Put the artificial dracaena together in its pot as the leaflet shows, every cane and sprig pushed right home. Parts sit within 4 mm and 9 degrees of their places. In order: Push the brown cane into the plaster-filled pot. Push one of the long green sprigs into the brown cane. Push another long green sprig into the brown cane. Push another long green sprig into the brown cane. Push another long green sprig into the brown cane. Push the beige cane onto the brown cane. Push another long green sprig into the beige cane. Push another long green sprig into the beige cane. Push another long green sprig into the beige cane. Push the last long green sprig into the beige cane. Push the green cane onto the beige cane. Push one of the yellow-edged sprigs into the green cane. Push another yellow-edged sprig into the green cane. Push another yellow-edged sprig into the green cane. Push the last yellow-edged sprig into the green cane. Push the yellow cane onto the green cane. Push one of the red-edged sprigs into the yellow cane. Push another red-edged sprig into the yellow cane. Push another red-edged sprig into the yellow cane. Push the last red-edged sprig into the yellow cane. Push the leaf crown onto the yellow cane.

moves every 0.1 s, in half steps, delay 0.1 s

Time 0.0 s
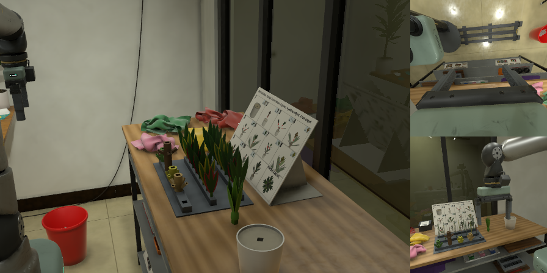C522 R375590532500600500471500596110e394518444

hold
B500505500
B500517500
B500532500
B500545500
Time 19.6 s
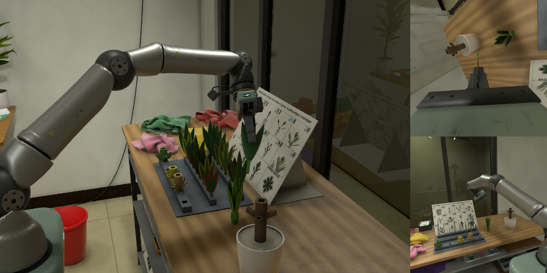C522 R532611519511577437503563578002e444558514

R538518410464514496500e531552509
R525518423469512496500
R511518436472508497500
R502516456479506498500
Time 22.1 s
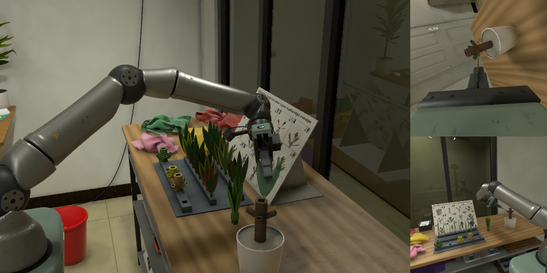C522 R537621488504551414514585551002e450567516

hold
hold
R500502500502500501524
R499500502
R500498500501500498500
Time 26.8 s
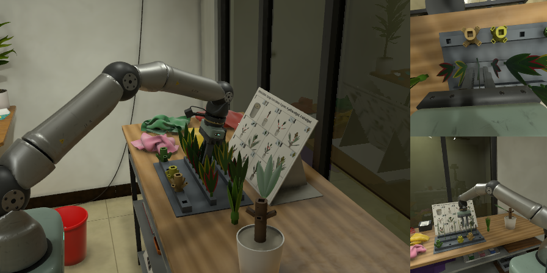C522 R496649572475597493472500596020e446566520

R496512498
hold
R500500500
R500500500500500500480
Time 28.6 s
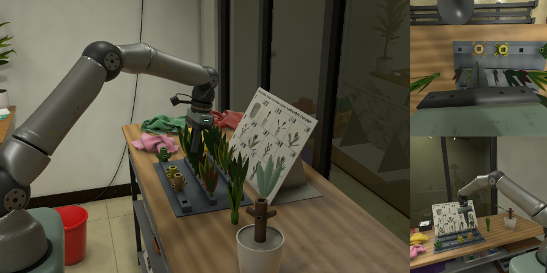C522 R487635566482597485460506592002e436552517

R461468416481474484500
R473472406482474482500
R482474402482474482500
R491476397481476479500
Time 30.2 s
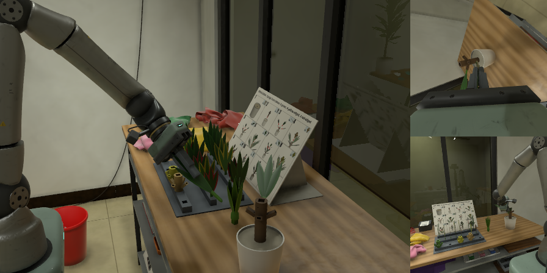C522 R494616480561564453442576528002e402517474

R536502464486484484500
R529506478487488489500
R521510490492494494500
R515508496
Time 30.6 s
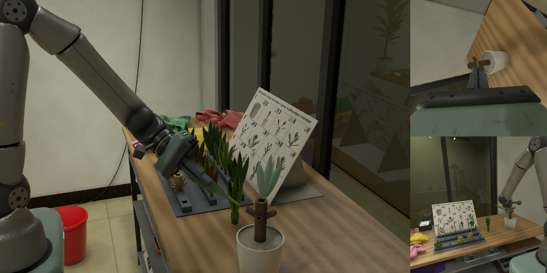C522 R501617473572552454448584514002e404518475

R511504496
R506502496
hold
hold
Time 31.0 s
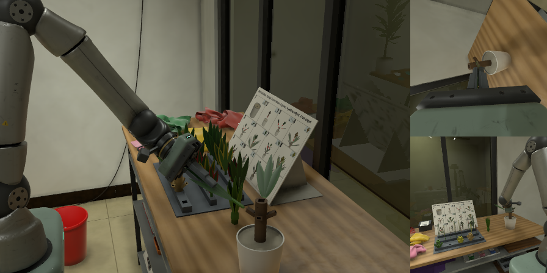C522 R503618473572552454449585514002e406519478

hold
R504502500e498502508
R507504499e501504512
R507506499e504504511
R508506497
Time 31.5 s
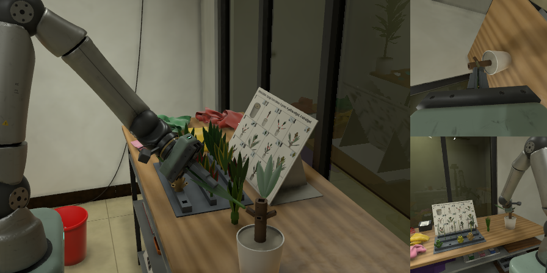C522 R504618473572552454448585514002e406519479

R510504498501498498500
R508504497
R506506496500500500500
R508506497
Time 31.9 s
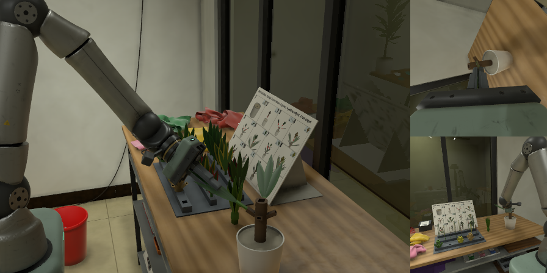C522 R506619472573551455449585514002e408520481

R510506498
R508504497
R508504497
R507506499
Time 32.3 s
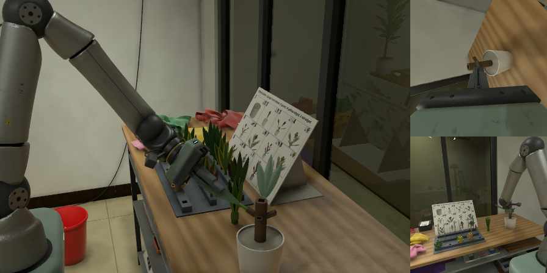C522 R508621472573551454449585514002e409521483

R504504500
R500500500
hold
hold
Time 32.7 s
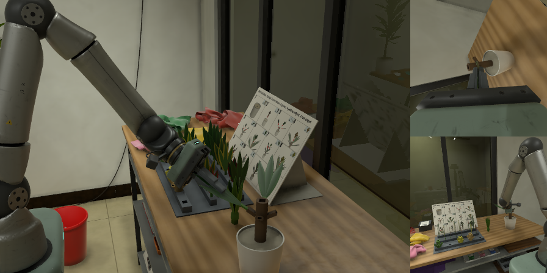C522 R509621472573551454449585514002e410521484

hold
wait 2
R500502500500500500524
hold
hold
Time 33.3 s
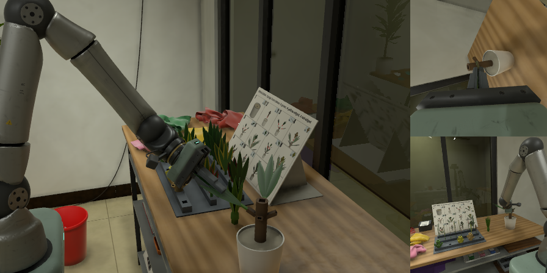C522 R508621471573551454449585514003e410521483

hold
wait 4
R499500502
hold
hold
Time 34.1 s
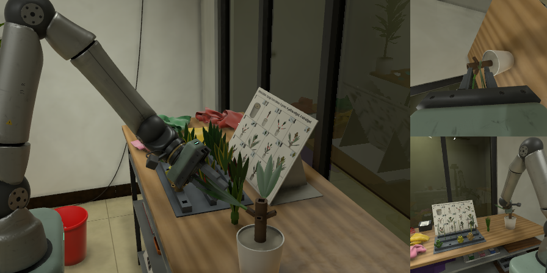C522 R508621472573551454449585514026e410521484

hold
R493494505
R481486511
R468478520
R457470528
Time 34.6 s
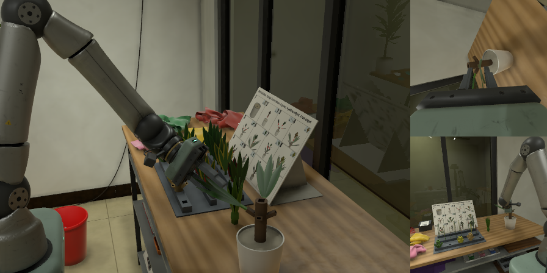C522 R506619473573551454449585514026e408520482

R447464534
R444460537
R446466545505500498500
R452476557511500496500
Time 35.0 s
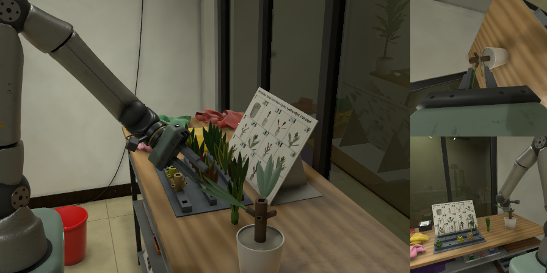C522 R495612480573551455449585514026e400517472

R460490576520502492500
R467506593528502489494
R475518604530500488500
R481524607532498489500
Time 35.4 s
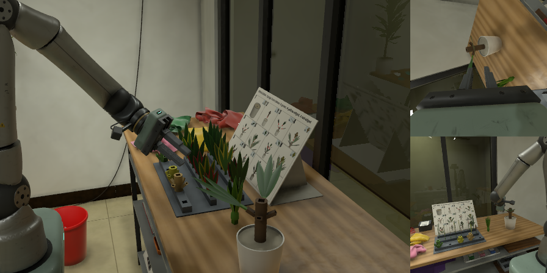C522 R486609496576553462454585526020e397516470

R485530606533498487500
R488532606535498488500
R490534606535496488500
R490534606535496488500e496524572
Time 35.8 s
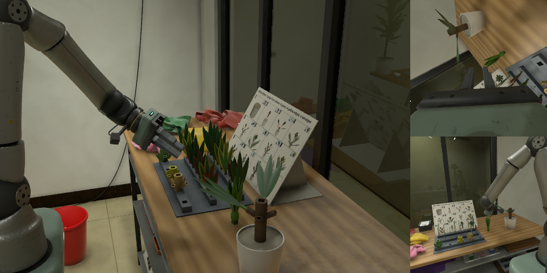C522 R482615520581554476461579547020e398519483

R490536606534498490500
R489536604534498490500
R490536602535496488500
R489536604537496489500
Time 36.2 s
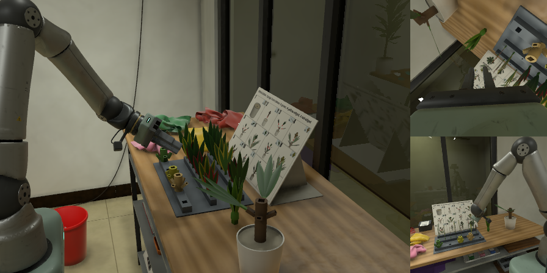C522 R480623543586551491467568566020e397525499

R488536606536496491500
R489534604534498490500
R487534603534498490500
R486534605533496492500
